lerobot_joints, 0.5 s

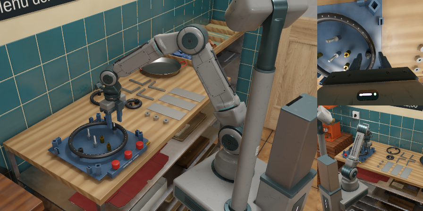R joints -8 29 26 99 -15 55 27, 514 236 73, 0 0 -100, 23 -97 0, 50. Torso joints 456. Base. Camera -450 825 845, 64 -56 -53, -65 -76 0
{"j1.pos": -7.8, "j2.pos": 28.7, "j3.pos": 26.3, "j4.pos": 99.1, "j5.pos": -15.0, "j6.pos": 55.5, "j7.pos": 26.6, "grip.pos": 45, "t1.pos": 456.4, "forward.pos": 0.0, "left.pos": 0.0, "turn_left.pos": 0.0}

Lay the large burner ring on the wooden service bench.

{"j1.pos": -8.4, "j2.pos": 30.4, "j3.pos": 25.5, "j4.pos": 100.1, "j5.pos": -15.9, "j6.pos": 53.0, "j7.pos": 27.3, "grip.pos": 42, "t1.pos": 456.4, "forward.pos": 0.0, "left.pos": 0.1, "turn_left.pos": 0.0}
